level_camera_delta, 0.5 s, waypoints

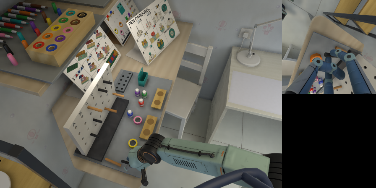R -77 869 309, -38 91 13, -86 -41 30, 18, tips 0 28 99, 12 5 147, -10 4 147. Camera 938, -3 78 62, 100 4 0

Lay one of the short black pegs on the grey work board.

R515541495500500499485t500500500i489498495m510498496
